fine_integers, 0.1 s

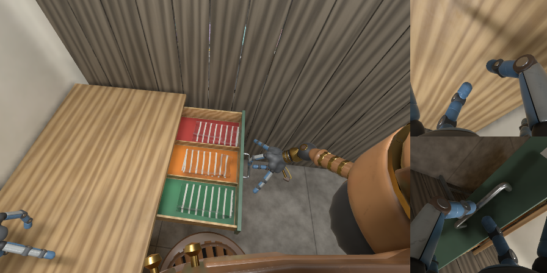R 475 -382 754, 28 65 -71, 28 65 71, 22, tips 0 -20 178, 144 0 159, 0 21 177, -145 0 158. L 343 555 998, 13 -6 -99, -79 60 -14, 44, tips 0 32 179, 146 0 157, 0 -32 179, -146 0 157. Base. Head -15 57. Camera 101 -17 1738, 52 -14 -84, -26 -97 0
47522,-38242,75396,5527,27143,11200,2152,0,-1995,17760,14421,34,15899,13,2117,17699,-14515,-2,15835,34305,55524,99764,-13630,27221,-1653,4390,0,3187,17890,14610,4,15728,-37,-3163,17860,-14625,-8,15722,0,0,0,-2613,9948

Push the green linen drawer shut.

47620,-38111,75212,5540,27141,11192,2655,0,-2278,17865,14563,-1,15765,13,2400,17889,-14602,-2,15712,34298,55520,99767,-13632,27224,-1666,4390,0,3147,17890,14602,4,15760,-37,-3124,17856,-14618,-9,15730,0,0,-1,-2616,9948
